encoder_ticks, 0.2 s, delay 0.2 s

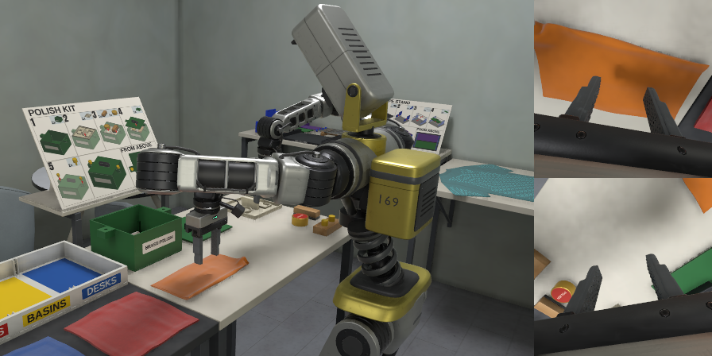R joints 111 33 -109 117 -77 76 -73, 367 -96 145, 0 0 -100, 47 88 0, 58. L joints 98 50 -112 123 -94 74 -106, 357 183 63, 0 0 -100, -4 100 0, 56. Torso joints 427. Base. Camera -426 1092 610, 54 -80 -27, -82 -57 4
3310,2424,810,3375,1169,2913,1218,58,3166,2621,772,3445,977,2887,844,56,427,0,0,2048

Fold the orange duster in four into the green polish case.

3311,2437,814,3373,1172,2922,1173,60,3157,2610,770,3434,971,2881,824,56,427,0,0,2048
